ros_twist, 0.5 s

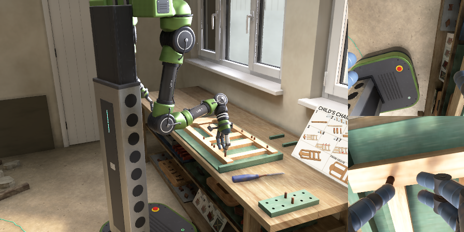R 294 -307 70, 0 0 -100, 38 92 0, 24, tips 0 -21 145, 12 20 147, -12 20 147. L 276 400 114, 0 0 -100, 94 -35 -1, 111, tips 0 65 146, 12 -63 147, -12 -63 147. Base. Camera -853 -1361 774, 59 74 -32, 78 -63 -3

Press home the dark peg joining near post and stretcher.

right_twist: {linear: {x: 0.000, y: 0.001, z: -0.017}, angular: {x: 0.00, y: 0.00, z: 0.00}}
right_gripper: {position: 0.024}
right_thumb: {thumb_x: 0.000, thumb_y: 0.000, thumb_z: 0.000}
right_index: {index_x: 0.000, index_y: 0.000, index_z: 0.000}
right_middle: {middle_x: 0.000, middle_y: 0.000, middle_z: 0.000}
left_twist: {linear: {x: 0.000, y: 0.000, z: 0.000}, angular: {x: 0.00, y: 0.00, z: 0.00}}
left_gripper: {position: 0.111}
left_thumb: {thumb_x: 0.000, thumb_y: 0.000, thumb_z: 0.000}
left_index: {index_x: 0.000, index_y: 0.000, index_z: 0.000}
left_middle: {middle_x: 0.000, middle_y: 0.000, middle_z: 0.000}
cmd_vel: {linear: {x: 0.000, y: 0.000}, angular: {z: 0.000}}
